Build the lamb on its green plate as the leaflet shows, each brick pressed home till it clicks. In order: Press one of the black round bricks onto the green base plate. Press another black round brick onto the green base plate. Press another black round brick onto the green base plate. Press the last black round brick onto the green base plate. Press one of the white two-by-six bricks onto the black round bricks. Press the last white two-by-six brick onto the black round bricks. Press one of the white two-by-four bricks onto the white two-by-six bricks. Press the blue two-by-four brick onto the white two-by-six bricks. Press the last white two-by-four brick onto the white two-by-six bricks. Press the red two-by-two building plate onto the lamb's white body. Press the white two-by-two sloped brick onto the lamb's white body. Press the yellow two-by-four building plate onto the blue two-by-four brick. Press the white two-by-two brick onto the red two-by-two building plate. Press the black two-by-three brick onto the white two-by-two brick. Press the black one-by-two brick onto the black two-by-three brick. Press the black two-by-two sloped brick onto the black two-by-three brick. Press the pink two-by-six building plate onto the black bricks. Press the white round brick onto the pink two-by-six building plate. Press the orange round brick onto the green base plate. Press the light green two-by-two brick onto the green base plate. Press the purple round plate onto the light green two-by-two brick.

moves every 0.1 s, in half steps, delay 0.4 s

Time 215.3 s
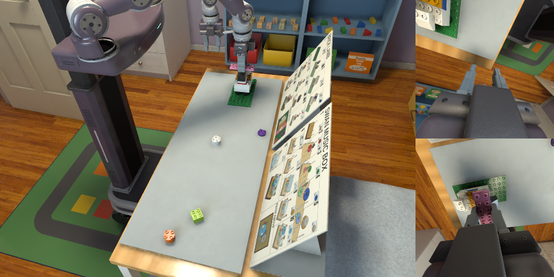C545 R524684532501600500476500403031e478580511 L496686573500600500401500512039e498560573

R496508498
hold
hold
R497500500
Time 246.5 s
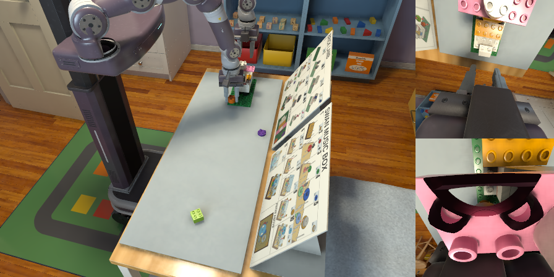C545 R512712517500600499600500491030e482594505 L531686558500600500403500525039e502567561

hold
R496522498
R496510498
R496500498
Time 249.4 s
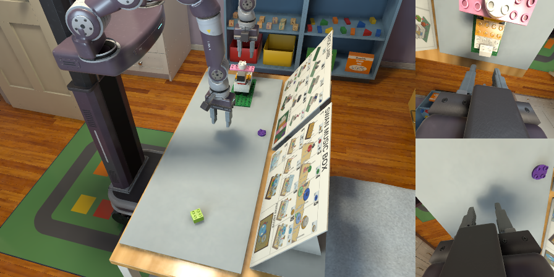C545 R500703470500600501590500457045e482580470 L531686558500600500403500525039e502567561

R464506367498534501500
R464506367498534501500
R464506367498532501500
R464506367497530500500
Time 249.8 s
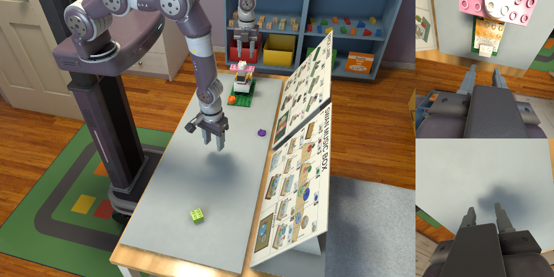C545 R493704442500600501577501436045e476580447 L531686558500600500403500525039e502567561

R465506368496528501500
R466508377497526502500
R471508393498520501500
R478506421498514501500
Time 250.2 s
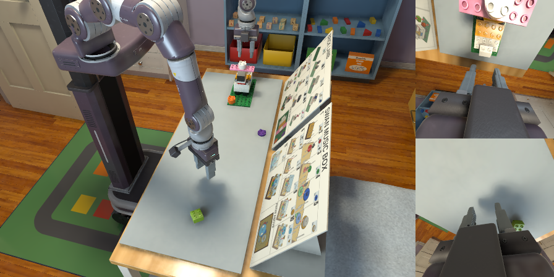C545 R486704414500600502559501419045e466583428 L531686558500600500403500525039e502567561

R486506448
R491504472497504500500
hold
R499500498
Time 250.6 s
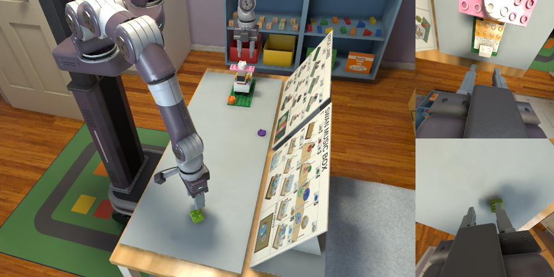C545 R479706389500600502543502410045e456590416 L531686558500600500403500525039e502567561

hold
hold
hold
hold
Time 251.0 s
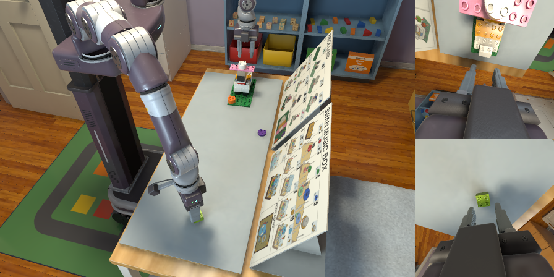C545 R477706381500600501540501408045e453593413 L531686558500600500403500525039e502567561

R500500503
R501500504
hold
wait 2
R495512504500502500500
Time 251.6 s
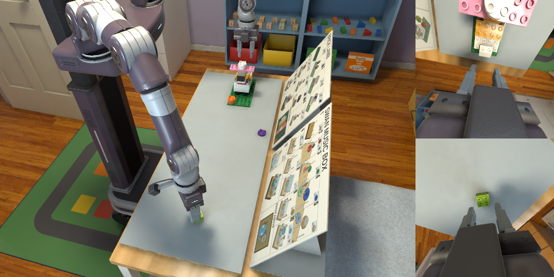C545 R477706381500600501540501408045e453593413 L531686558500600500403500525039e502567561

R492522503500504500500
R492530503
R497532502497502500500
R498528501
R500518500
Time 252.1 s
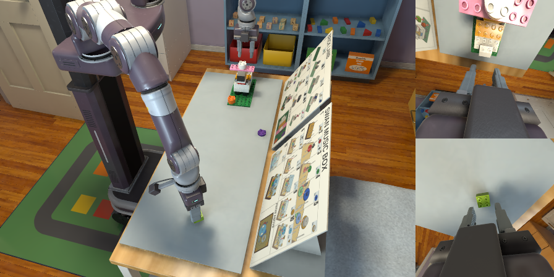C545 R477707382500600501539501408045e453594413 L531686558500600500403500525039e502567561

hold
hold
hold
R500500503500500500460
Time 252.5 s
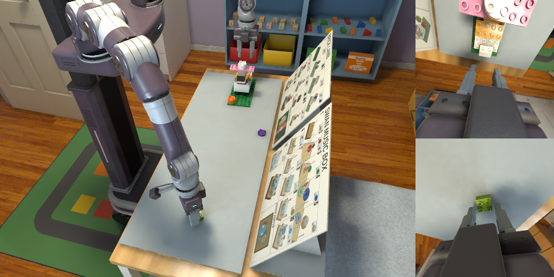C545 R477713382500600500538500407045e453600413 L531686558500600500403500525039e502567561

R500502503500500500460
R498502501500500500460
hold
hold
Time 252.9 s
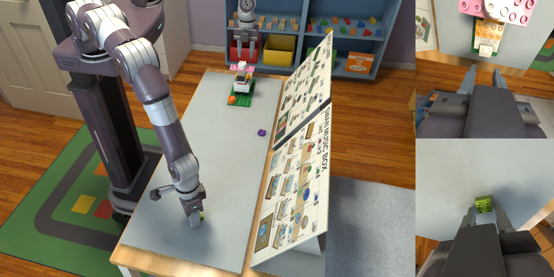C545 R477714382500600500538500407045e453600413 L531686558500600500403500525039e502567561

hold
R501492504
R503480510500498500500
R512474536500494500500
R528478577500488500500
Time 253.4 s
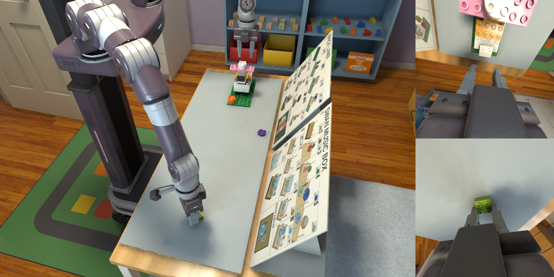C545 R477714382500600500538500407031e453600413 L531686558500600500403500525039e502567561

R541484607500482500500
R545488622500478500500
R546490626503476500500
R546490626503474500500
